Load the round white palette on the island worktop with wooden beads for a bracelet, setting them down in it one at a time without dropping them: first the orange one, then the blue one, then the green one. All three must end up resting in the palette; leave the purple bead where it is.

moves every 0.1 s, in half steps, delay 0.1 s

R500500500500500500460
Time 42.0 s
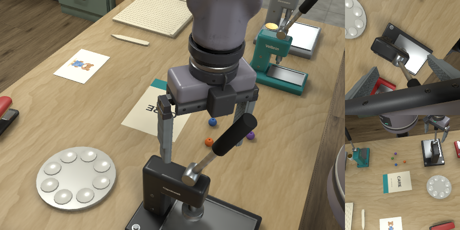C543 R513610344500600500595500531110e572488352

R497500514500494500460
R494502537501484502460
R492506562500478504500
R492512584500474504500
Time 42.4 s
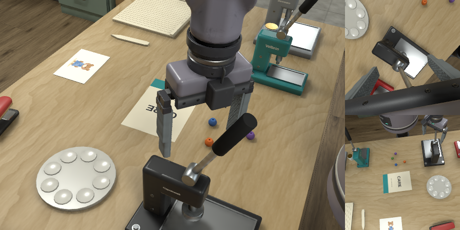C543 R513610350499600500592501539110e572488353

R497524595503472503500
R503538592503472503460
R513550586504470505466
R521558580506468504500
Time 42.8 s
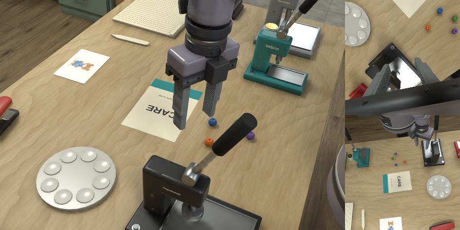C543 R512617370496600499581504558046e570490363

R527566569506468504500
R532572560506470504500
R536576554506470504500
R536580552506470504500
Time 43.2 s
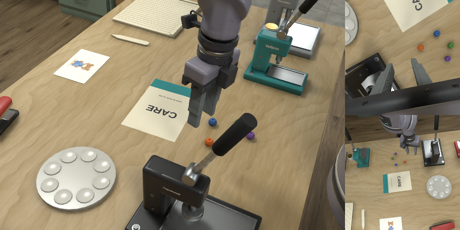C543 R520634386493600501562504578040e564498375

R533578547506470504500
R529572542506472504500
R521560533508474503500
R512544519506476504500
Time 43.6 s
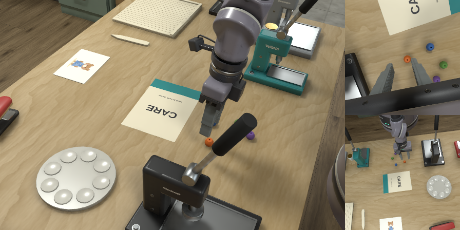C543 R526649395491600502546502589040e560505382

R506526508503482503500
hold
R501502502
hold
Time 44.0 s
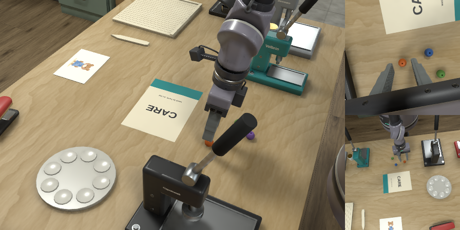C543 R527653397489599504536501593040e558510385

hold
R502510499
R502522499
R503532501
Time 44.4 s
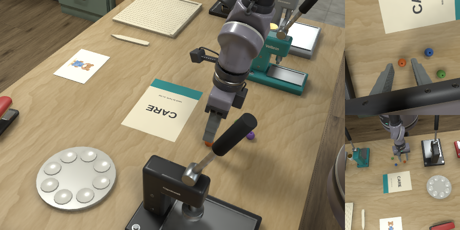C543 R527656397489599504536501593040e557512385

R503536503
R501530502500502500500
R499522498
R501514497
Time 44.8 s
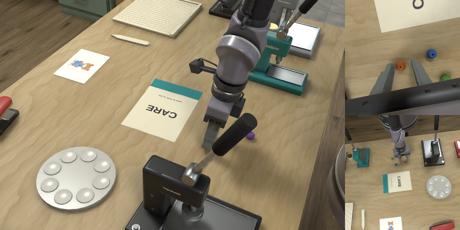C543 R527662397489599504537501593040e554517387

hold
hold
R500500500500500500460
hold
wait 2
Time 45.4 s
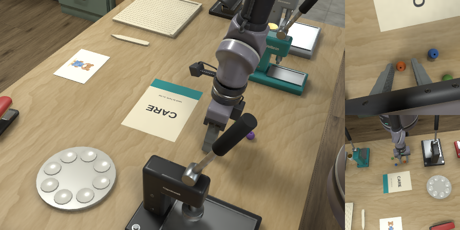C543 R527663397489599504537501593040e554518387

hold
hold
hold
R500490500
R500476500
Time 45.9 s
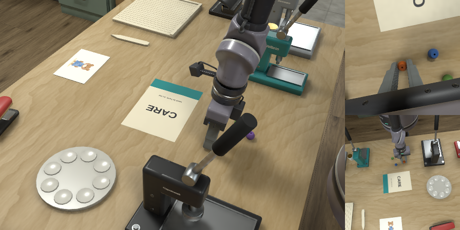C543 R527663397489599504537501593020e554518387

R495464498
R485456496
R477460492
R474474490
